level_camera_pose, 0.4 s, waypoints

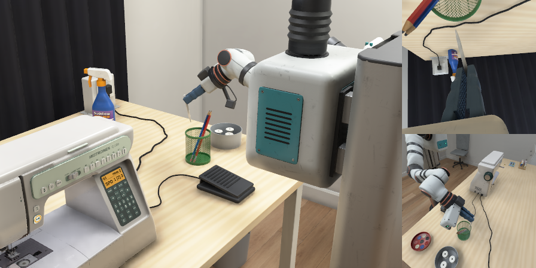R -36 493 1413, -72 64 28, -28 10 -96, 7. Camera 699, 0 40 92, 100 0 0
R491623603428564528472510404007

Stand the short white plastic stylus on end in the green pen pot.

R493639602429565527472509405000
